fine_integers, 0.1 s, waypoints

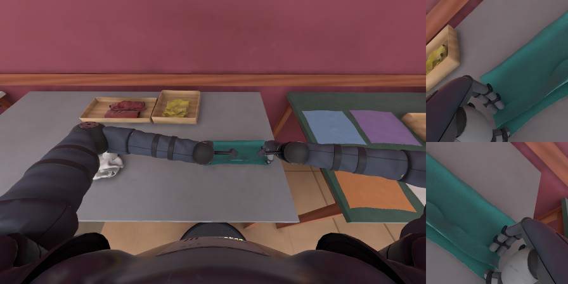R 450 -245 22, -5 0 -100, 100 3 -5, 28, tips 15 25 125, 23 68 125, 6 68 125, -10 40 66, -22 39 60. L 447 18 22, -5 0 -100, -100 0 5, 27, tips 15 -26 125, 23 -68 125, 6 -68 125, -10 -40 66, -21 -39 60. Base. Head 0 54. Camera 123 0 603, 58 0 -81, 0 -100 0
44964,-24524,2187,-21646,-22280,580,2752,1496,2524,12450,2334,6754,12507,631,6797,12545,-1022,4046,6591,-2161,3938,5980,44725,1771,2202,21953,-21959,-618,2695,1476,-2589,12471,2346,-6785,12527,640,-6782,12516,-980,-4009,6606,-2110,-3869,5978,0,0,0,13,9479

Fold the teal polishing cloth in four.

44282,-24540,2165,-21663,-22293,538,2704,1493,2534,12450,2411,6771,12563,617,6836,12547,-1025,4060,6558,-2136,3905,5931,44035,1760,2128,21955,-21972,-592,2650,1462,-2541,12409,2431,-6836,12591,678,-6788,12494,-983,-4010,6573,-2084,-3860,5981,56,0,3,8,9480
